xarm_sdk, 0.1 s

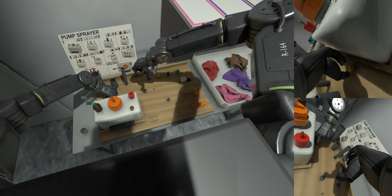R 517 -94 192, -1 0 -100, 64 77 -1, 12, tips 14 22 91, 14 57 92, 5 36 62, -8 34 55, -18 33 50. L 494 87 59, 15 -9 -99, 49 87 0, 27, tips 12 -20 105, 20 -59 105, 5 -59 105, -8 -34 55, -18 -33 50. Base. Head -15 61. Camera 118 -17 682, 46 -13 -88, -26 -97 0
right.set_servo_cartesian([517.0, -93.5, 191.9, -179.6, -0.4, 140.6])
right.set_gripper_position(125)
right.move_thumb(14.4, 22.2, 90.7)
right.move_index(14.2, 57.0, 91.7)
right.move_middle(5.4, 36.4, 62.4)
right.move_ring(-8.1, 33.6, 55.0)
right.move_little(-18.1, 32.8, 50.0)
left.set_servo_cartesian([494.4, 86.7, 59.1, -179.8, 9.8, 150.5])
left.set_gripper_position(280)
left.move_thumb(12.3, -19.8, 104.8)
left.move_index(19.8, -58.9, 105.2)
left.move_middle(5.2, -58.9, 105.3)
left.move_ring(-8.3, -33.8, 55.4)
left.move_little(-17.9, -32.9, 49.9)
base.move(0.0, 0.0, 0.0)
head.move(-15.1, 61.2)

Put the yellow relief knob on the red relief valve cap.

right.set_servo_cartesian([516.9, -93.6, 191.9, -179.6, -0.4, 140.6])
right.move_thumb(14.5, 21.4, 90.7)
right.move_index(14.6, 57.4, 91.4)
right.move_middle(5.4, 36.4, 62.6)
right.move_little(-17.9, 32.9, 49.4)
left.set_servo_cartesian([492.5, 86.4, 44.4, -180.4, 10.1, 150.3])
left.move_thumb(12.5, -19.7, 104.8)
left.move_index(19.8, -59.0, 105.2)
left.move_ring(-8.3, -33.8, 55.6)
left.move_little(-17.7, -32.9, 49.9)
